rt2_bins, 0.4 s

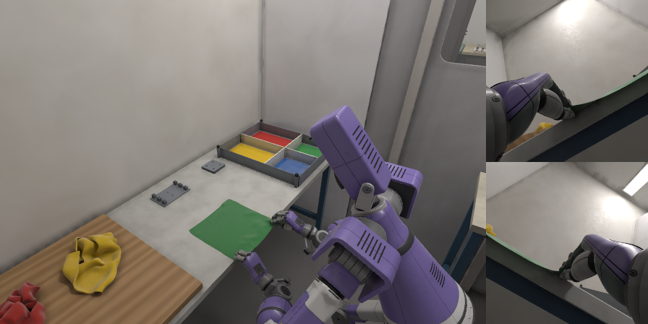R 493 -93 814, 92 12 -36, 36 5 93, 0, tips 15 39 126, 23 47 125, 4 48 126, -12 47 122. L 495 153 813, 92 -15 -36, -36 6 -93, 0, tips 15 -38 126, 21 -49 125, 4 -51 127, -13 -47 122. Base. Camera -26 795 1760, 52 -68 -52, -80 -60 -2

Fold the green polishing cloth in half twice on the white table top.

0 133 127 138 127 139 128 255 128 128 128 128 128 128 128 128 128 128 128 128 133 128 138 130 139 128 255 128 128 128 128 128 128 128 128 128 128 128 128 128 128 128
